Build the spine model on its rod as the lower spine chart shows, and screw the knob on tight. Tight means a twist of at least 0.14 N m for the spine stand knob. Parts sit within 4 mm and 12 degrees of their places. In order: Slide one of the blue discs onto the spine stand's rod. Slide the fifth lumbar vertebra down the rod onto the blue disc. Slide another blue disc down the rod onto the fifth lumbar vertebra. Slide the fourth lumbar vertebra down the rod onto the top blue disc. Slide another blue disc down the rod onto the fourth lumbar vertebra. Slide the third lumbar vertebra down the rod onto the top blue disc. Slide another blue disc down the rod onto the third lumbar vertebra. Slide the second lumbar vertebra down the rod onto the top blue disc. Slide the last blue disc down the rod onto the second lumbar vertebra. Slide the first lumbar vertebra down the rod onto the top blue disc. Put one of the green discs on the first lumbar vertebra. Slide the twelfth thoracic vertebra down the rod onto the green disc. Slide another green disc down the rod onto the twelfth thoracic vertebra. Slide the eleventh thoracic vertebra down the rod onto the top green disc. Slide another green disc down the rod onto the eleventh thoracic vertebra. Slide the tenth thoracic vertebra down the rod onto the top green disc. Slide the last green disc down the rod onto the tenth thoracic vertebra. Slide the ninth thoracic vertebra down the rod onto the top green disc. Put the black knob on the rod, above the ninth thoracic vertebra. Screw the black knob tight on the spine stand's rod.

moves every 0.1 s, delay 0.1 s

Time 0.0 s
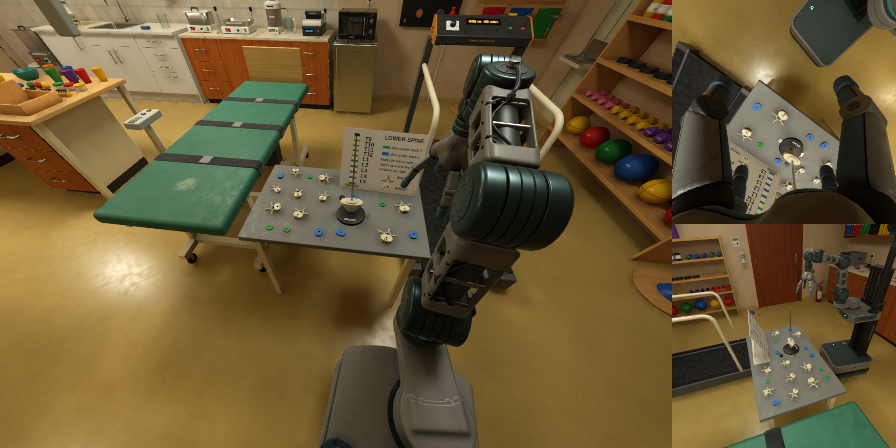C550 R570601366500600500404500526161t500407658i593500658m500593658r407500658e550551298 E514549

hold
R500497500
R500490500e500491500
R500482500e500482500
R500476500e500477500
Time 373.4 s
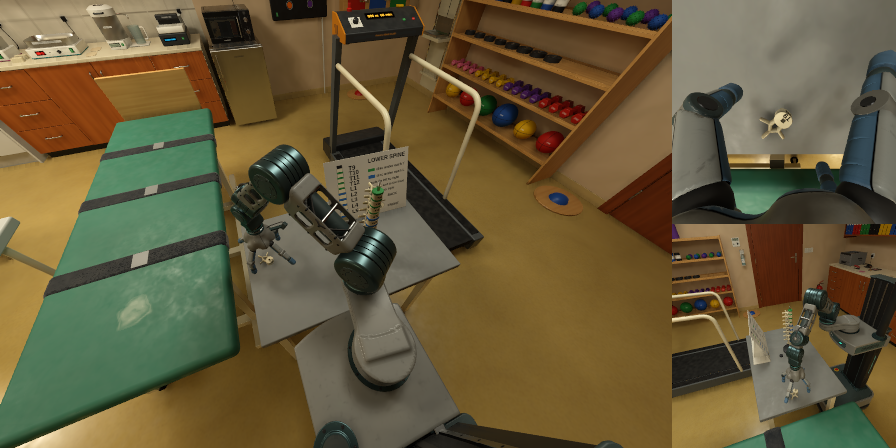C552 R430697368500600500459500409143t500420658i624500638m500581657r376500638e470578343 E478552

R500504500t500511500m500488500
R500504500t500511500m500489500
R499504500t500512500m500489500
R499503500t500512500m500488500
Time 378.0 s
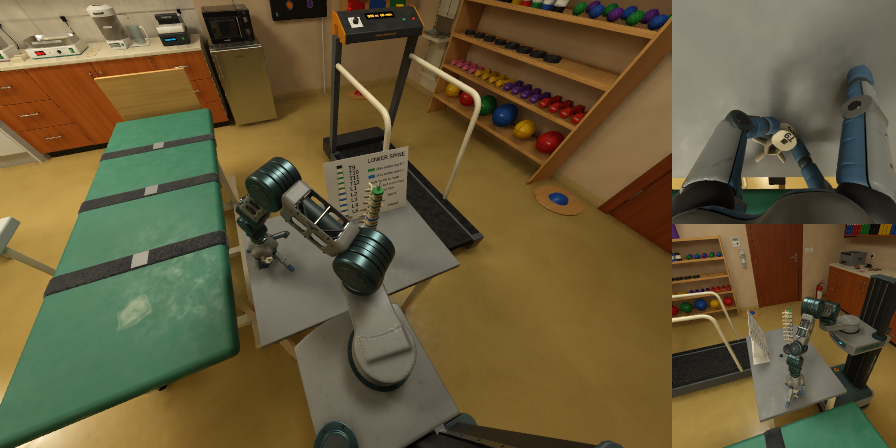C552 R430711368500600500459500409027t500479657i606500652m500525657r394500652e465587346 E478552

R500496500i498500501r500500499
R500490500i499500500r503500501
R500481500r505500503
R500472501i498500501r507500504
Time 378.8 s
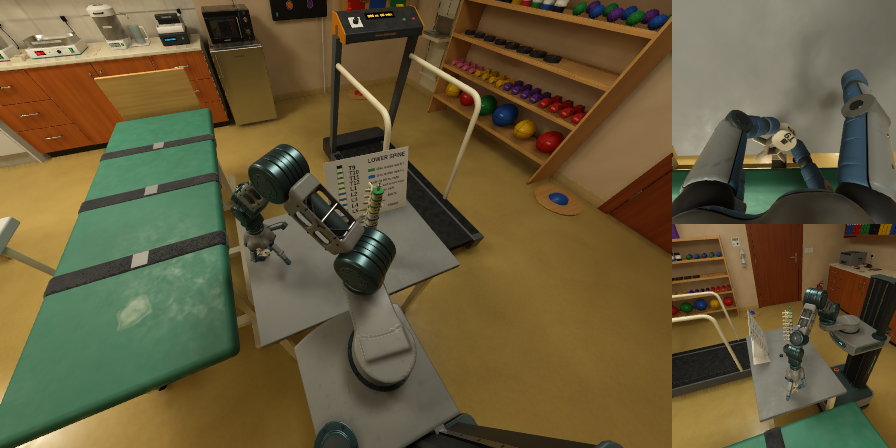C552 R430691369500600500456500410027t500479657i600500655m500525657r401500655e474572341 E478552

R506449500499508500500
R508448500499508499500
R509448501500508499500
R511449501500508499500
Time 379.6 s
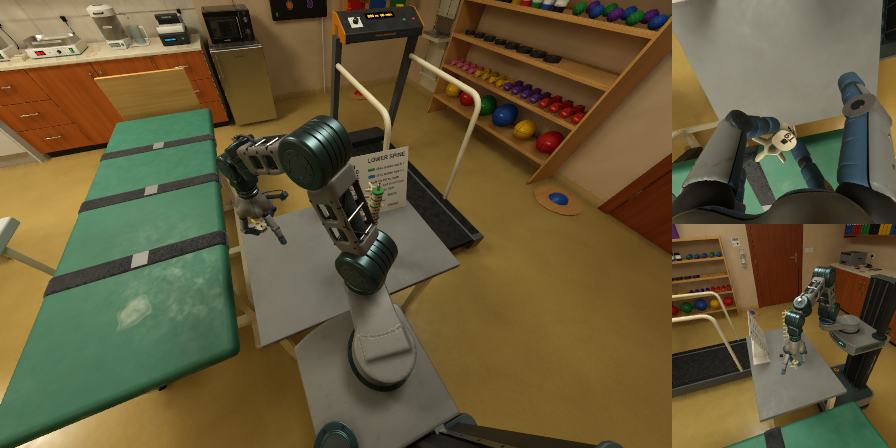C552 R438648369499600500436500423027t500479657i598500655m500525657r403500656e496555330 E478552

R522452503500508499500
R524454503499508500500
R528456504499508500500
R531457505499509499500
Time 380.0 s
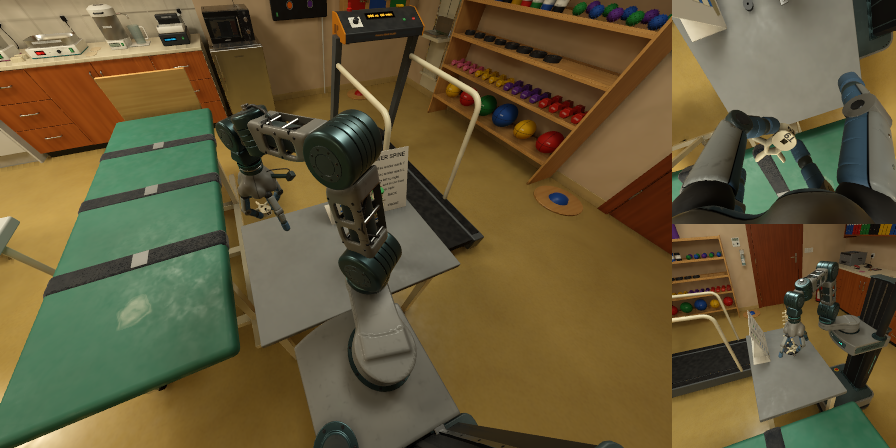C552 R448629370499600500428500431027t500479657i598500655m500525657r402500656e506552325 E478552

R533459503500508499500
R537462504500508499500
R541465505499508499500
R542468506499508500500
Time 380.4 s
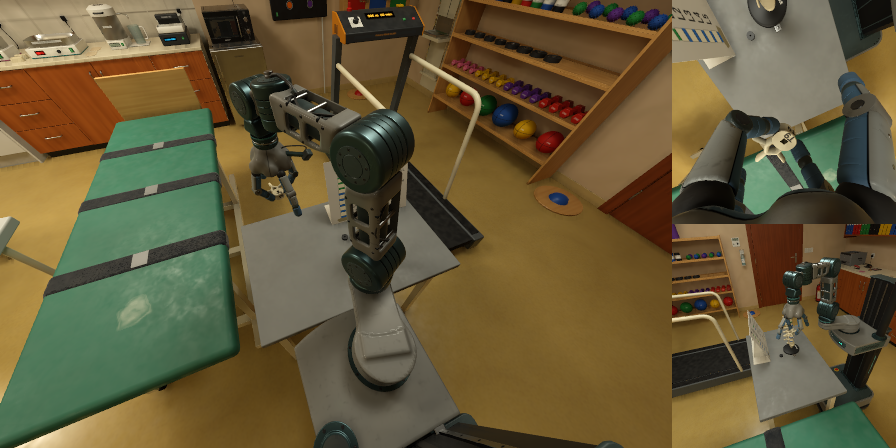C552 R463612371500600501420500440027t500479657i598500655m500525657r402500655e516550321 E478552

R544472506500508500500
R546476506500509500500
R548478506499509499500
R549481506499508499500
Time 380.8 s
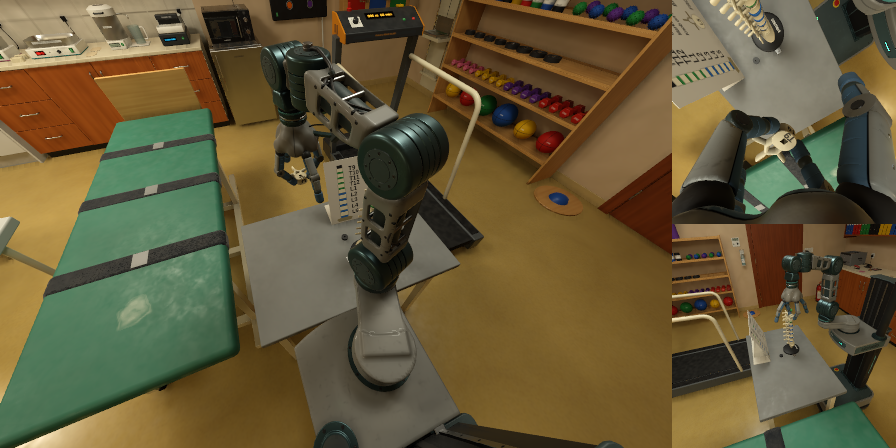C552 R481601373499600501413500450027t500479657i598500655m500525657r402500656e525549316 E478552

R551483506500508499500
R553485507500508500500
R553488506500508500500
R551492505499508499500
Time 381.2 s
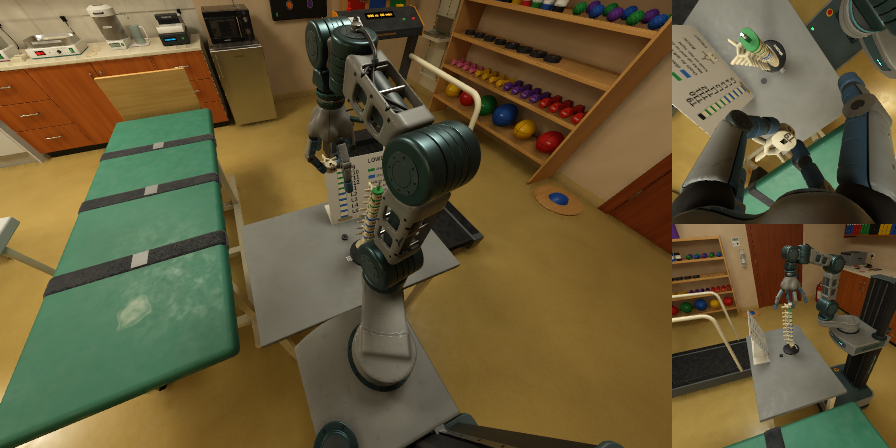C552 R505593375499600500408499462027t500479657i598500655m500525657r402500656e533549312 E478552

R550497505500507499500
R550503505500506499500i499500501m500481490
R547514504
R540525503
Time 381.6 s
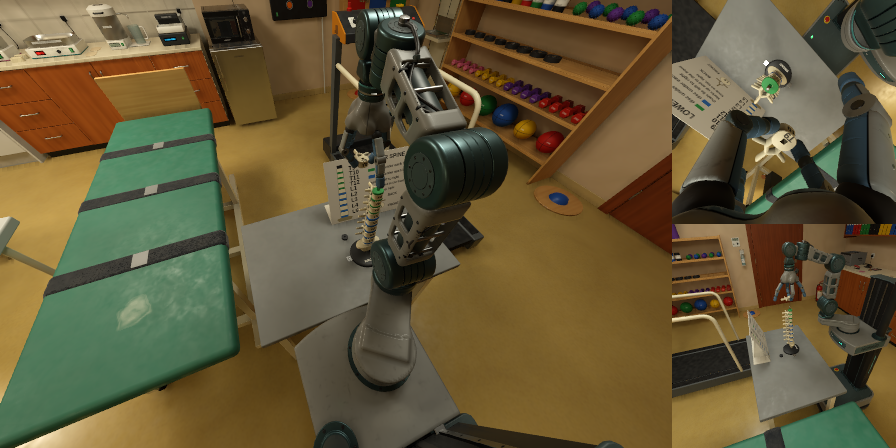C552 R526595377500600500405500470027t500479657i598500656m500524657r402500656e540549309 E478552

R526530502
R513528501
R504520500
R501512500
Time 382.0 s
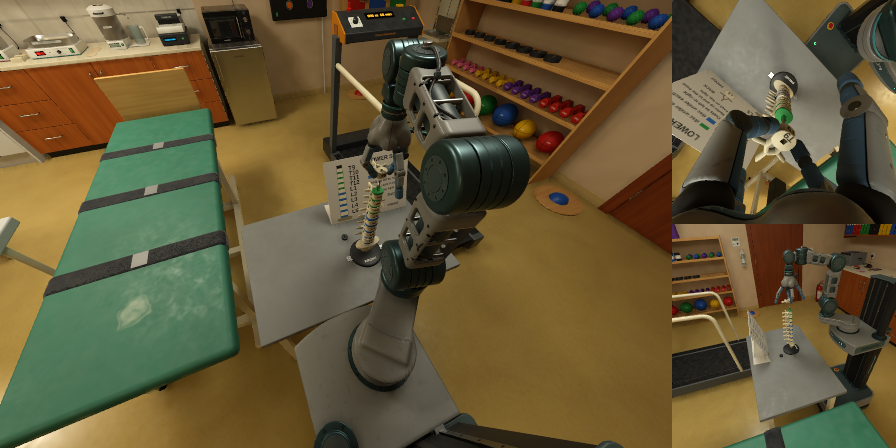C552 R534606377500600500405500470027t500479657i597500656m500524657r402500656e543549307 E478552

R500505501
hold
hold
hold
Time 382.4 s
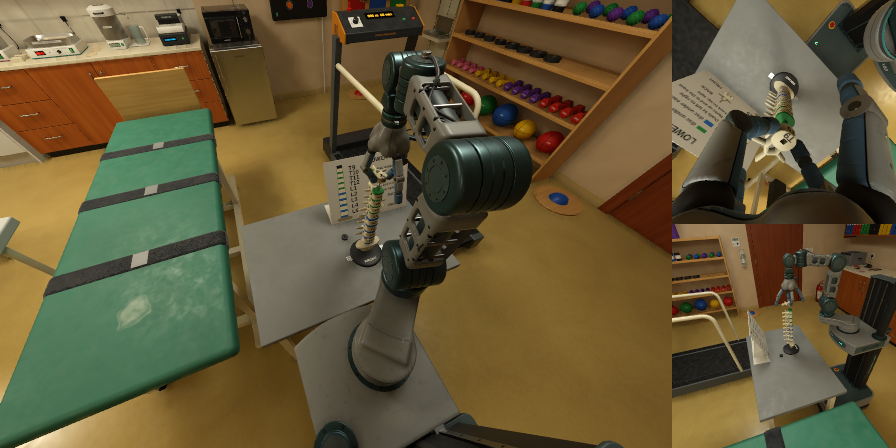C552 R534608378500600500405500470027t500479657i597500656m500524657r402500656e543549307 E478552

hold
R499501500500496500500
R499501500500493500500
R500501500500494500500
